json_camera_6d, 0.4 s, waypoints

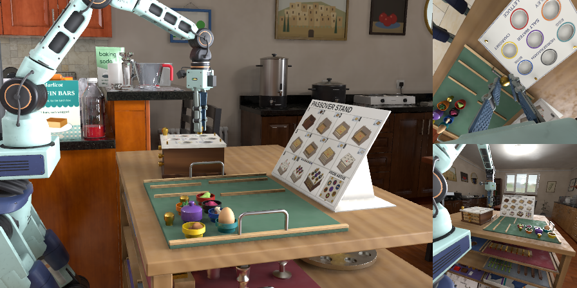R -54 -63 1466, -1 99 17, 35 -15 93, 23. Base. Camera 376, 1 -98 -17
{"arm": {"position": [-0.054, -0.063, 1.466], "rotation": [-0.938, -0.070, 0.338, 0.345, -0.152, 0.926], "gripper": 0.023}, "base": [0.000, 0.000, 0.000]}

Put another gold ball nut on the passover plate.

{"arm": {"position": [-0.027, -0.082, 1.628], "rotation": [-0.994, 0.012, -0.112, -0.113, -0.178, 0.978], "gripper": 0.000}, "base": [0.000, 0.000, 0.000]}
